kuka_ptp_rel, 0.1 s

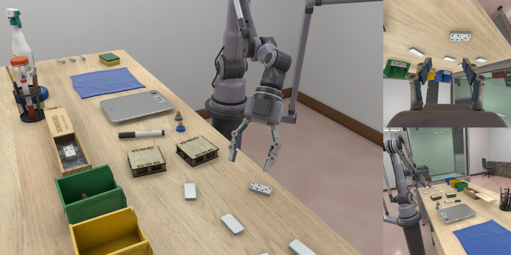R joints -29 1 129 -25 62 45, 430 131 80, 59 -11 -80, 18 98 -1, 71. Camera 1057 182 529, -83 -25 -51, -29 96 0

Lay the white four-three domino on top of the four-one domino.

PTP_REL {A1 -1.13, A2 1.14, A3 0.89, A4 -0.51, A5 0.50, A6 1.13}
